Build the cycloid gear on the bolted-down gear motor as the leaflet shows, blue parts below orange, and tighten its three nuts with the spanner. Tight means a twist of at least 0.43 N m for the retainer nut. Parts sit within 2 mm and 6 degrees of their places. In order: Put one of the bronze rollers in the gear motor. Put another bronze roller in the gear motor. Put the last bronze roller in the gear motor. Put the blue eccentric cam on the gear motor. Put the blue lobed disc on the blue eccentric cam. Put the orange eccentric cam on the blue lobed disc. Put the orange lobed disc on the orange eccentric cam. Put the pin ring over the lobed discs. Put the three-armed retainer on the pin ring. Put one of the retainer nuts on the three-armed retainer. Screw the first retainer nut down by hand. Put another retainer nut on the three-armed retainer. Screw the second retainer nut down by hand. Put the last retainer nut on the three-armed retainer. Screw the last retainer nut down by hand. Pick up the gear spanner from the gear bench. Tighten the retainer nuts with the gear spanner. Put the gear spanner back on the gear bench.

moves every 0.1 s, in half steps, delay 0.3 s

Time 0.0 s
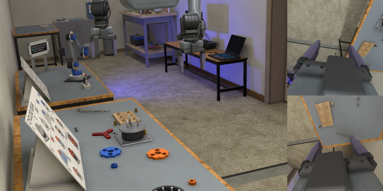C518 R449592701500600500405500469094e400473728 L549612682500600500405500470094e565577769

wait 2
R495500497500502500500
R487498492498506500500
R478496485496508501500
R471496480494510499500
R464496477494514499500
R458496476494518499500
R452496475494520499500
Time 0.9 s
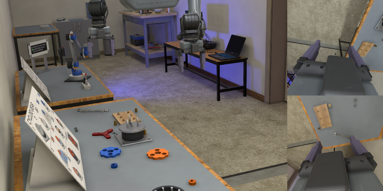C518 R445592699500600498403499474094e398473730 L549612682500600500405500470094e565577769

R446500476494520499500e468512533
R442504478494522499500e465518535
R443508480493524497500e463530536
R445514484495526495500e461538538
R446522490497524494500e463546536
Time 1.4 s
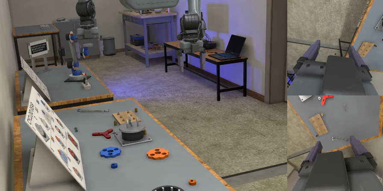C518 R432591692501600492400500492094e389477738 L549612682500600500405500470094e565577769

R453530495497524494500e464554533
R463536497499522494500e470558529
R474544500503520492500e475566522
R486552502503518492500e480572517
R500558502505514491500e487578508
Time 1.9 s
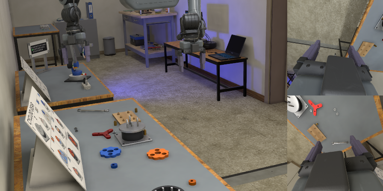C518 R418597689504599488401506515094e379488748 L549612682500600500405500470094e565577769

R514560502507510491500e493576497
R526560500507506491500
R538562498507502493500e510574482
R548558497507500495500e518570473
R559552489505496495500e527562462
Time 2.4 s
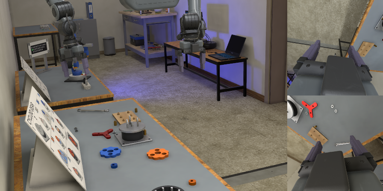C518 R417612689511599492405513529094e374508751 L549611682500600500405500470094e565577769

R563548489506492497500e532554457
R563538487506488499500e536550456
R562532483504488501500e541542452
R562526481502486502500e543528449
R557518477501484504500e545520449
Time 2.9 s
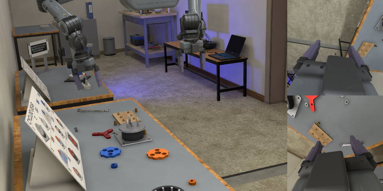C518 R432627688516599499405516526094e380526743 L549612683500600500405500470094e565577769

R551512478501484506500e545514451
R545506477499486508500e544506453
R539502474497486508500e542502457
R532498473497486508500e541496460
R527496474497486508500e537494464
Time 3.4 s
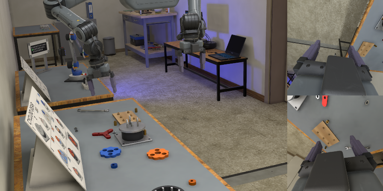C518 R448633682512599503401512513094e392534729 L549612682500600500405500470094e565577769

R521494477497488508500e532494471
R517494479497492508500e529492476
R514494482497494507500e521490481
R510494486497494505500e516492486
R505496491499496504500
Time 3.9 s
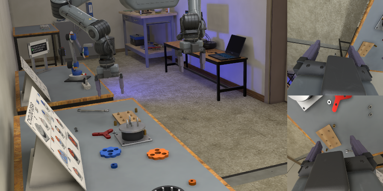C518 R456632675504600502400504500094e403533719 L549612682500600500405500470094e565577769

R503498493
hold
hold
R498534502500498500460
R498568502498498500460
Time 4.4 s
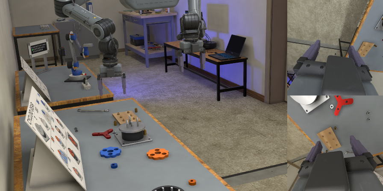C518 R458631672500600500400500496094e407532715 L549612682500600500405500470094e565577769

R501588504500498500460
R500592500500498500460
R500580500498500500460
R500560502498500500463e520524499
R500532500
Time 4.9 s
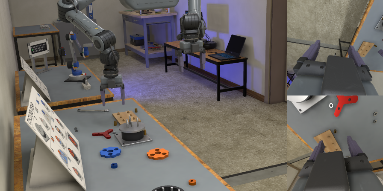C518 R458646672500600501400500495069e411538715 L549612683500600500405500470094e565577769

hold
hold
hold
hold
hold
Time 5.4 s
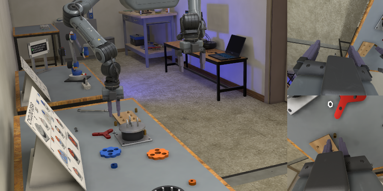C518 R457657672500600500400500495025e416544715 L549612682500600500405500470094e565577769

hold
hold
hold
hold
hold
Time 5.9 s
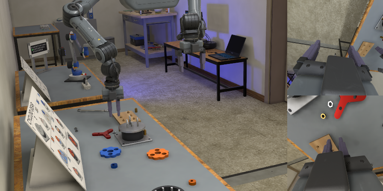C518 R458657672500600500400500495025e416544715 L549612682500600500405500470094e565577769

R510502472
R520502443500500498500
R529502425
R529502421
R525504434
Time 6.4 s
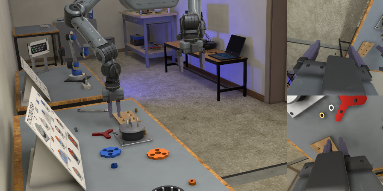C518 R459657668500600500400500495025e418544714 L549612683500600500405500470094e565577769

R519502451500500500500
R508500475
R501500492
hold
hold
